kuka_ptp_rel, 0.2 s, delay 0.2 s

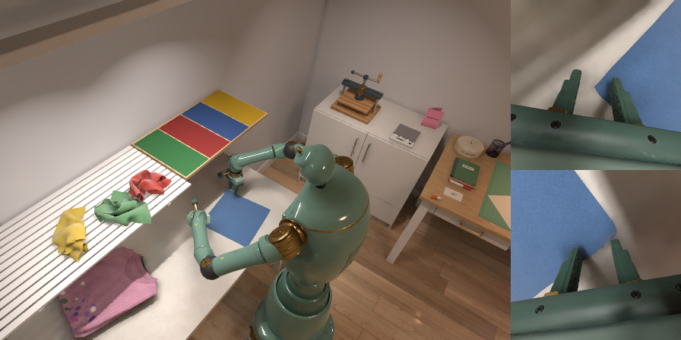R joints 78 20 -92 63 104 -83 -3, 575 -127 810, 3 8 -100, 95 -32 0, 39. L joints 56 37 -67 84 80 -55 3, 579 142 812, 37 -46 -81, -77 -64 0, 39. Torso joints 321. Base. Camera -199 963 2302, 36 -61 -70, -82 -57 8

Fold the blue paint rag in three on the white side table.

R: PTP_REL {A1 2.19, A2 2.57, A3 0.41, A4 4.76, A5 2.07, A6 -3.02, A7 2.49}
R: GRIP(46.0)
L: PTP_REL {A1 2.54, A2 1.55, A3 -0.39, A4 3.77, A5 1.99, A6 -4.88, A7 3.23}
L: GRIP(46.5)
